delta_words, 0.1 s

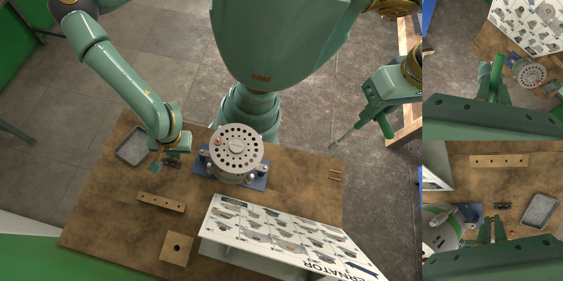R -105 667 253, 0 100 -1, -100 0 5, 9. L 316 403 237, 0 100 0, -99 0 -12, 14. Base. Camera 1574, 0 91 41, 100 0 0

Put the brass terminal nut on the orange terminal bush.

R right 34 up 37 away 4 ccw 8 close 9 L up 1 close 14 B500500500
